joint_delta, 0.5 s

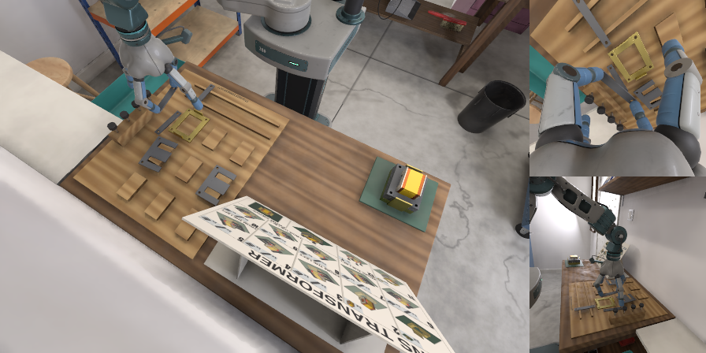R joints 73 -79 21 105 0 54 -5, 487 -127 115, 1 0 -100, 98 18 1, 72, tips 0 -45 158, 97 0 156, 0 46 158, -97 0 155. Torso joints 591. Base. Camera 758 335 617, -37 -21 -91, -51 86 1

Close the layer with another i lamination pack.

R392416427526495553714485t500516496i500500500m500476493r500500500 B500500500
